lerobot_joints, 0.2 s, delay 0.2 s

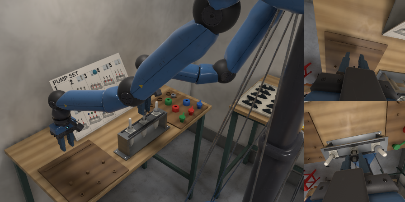R joints -40 17 84 0 -101 40, 429 81 972, 0 0 -100, 0 -100 0, 27. L joints 20 32 44 0 -76 -20, 573 394 887, 0 0 -100, 0 -100 0, 30. Torso joints 845. Base. Camera -261 859 1710, 53 -64 -55, -76 -65 2
{"right_j1.pos": -40.4, "right_j2.pos": 16.7, "right_j3.pos": 84.2, "right_j4.pos": -0.1, "right_j5.pos": -100.9, "right_j6.pos": 40.4, "right_grip.pos": 28, "left_j1.pos": 20.0, "left_j2.pos": 32.1, "left_j3.pos": 44.3, "left_j4.pos": 0.1, "left_j5.pos": -76.4, "left_j6.pos": -20.2, "left_grip.pos": 31, "t1.pos": 845.0, "forward.pos": 0.0, "left.pos": 0.0, "turn_left.pos": 0.0}

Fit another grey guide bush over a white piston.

{"right_j1.pos": -40.3, "right_j2.pos": 16.6, "right_j3.pos": 82.5, "right_j4.pos": -0.1, "right_j5.pos": -99.1, "right_j6.pos": 40.4, "right_grip.pos": 22, "left_j1.pos": 20.0, "left_j2.pos": 32.1, "left_j3.pos": 44.3, "left_j4.pos": 0.1, "left_j5.pos": -76.4, "left_j6.pos": -20.2, "left_grip.pos": 31, "t1.pos": 845.0, "forward.pos": 0.0, "left.pos": -0.1, "turn_left.pos": 0.0}
